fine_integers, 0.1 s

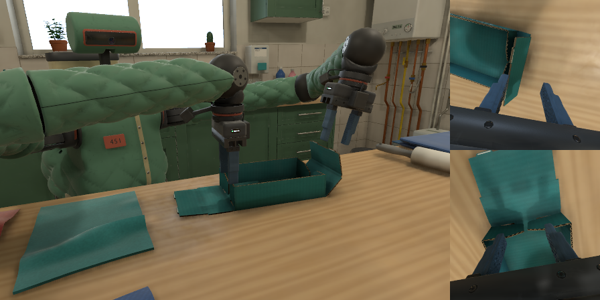R 629 7 61, 0 -1 -100, -87 49 0, 60. L 760 242 116, -12 -22 -97, 48 84 -26, 50. Base. Camera 1061 -416 295, -69 66 -29, 70 72 -3
62891,720,6105,15903,-27031,121,5978,75977,24194,11604,-7786,-29524,3852,5000,0,0,0

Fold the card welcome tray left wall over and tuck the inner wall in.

63016,971,5378,15914,-27062,62,6023,77252,26565,11352,-7763,-29440,4207,4999,1,3,6
